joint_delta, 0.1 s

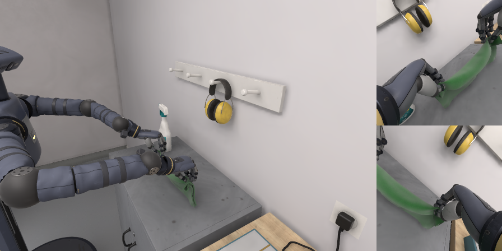R joints 91 79 -97 82 109 -27 -20, 626 -497 133, 36 8 -93, 91 19 37, 3, tips 14 35 125, 21 52 126, 4 53 126, -12 47 121, -28 49 109. L joints 83 -15 -89 63 29 -56 77, 615 -275 133, 31 -27 -91, -87 30 -38, 3, tips 15 -34 125, 21 -51 126, 4 -53 127, -13 -47 122, -27 -49 110. Torso joints 709. Camera 278 -1098 645, 47 79 -39, 86 -51 0

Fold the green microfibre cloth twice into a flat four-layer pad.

R500500500500500500500497t503516495i499490496m500495497r500500500l500500500 L500500500500500500500497t501486496i500507497m501505497r500500500l500500500
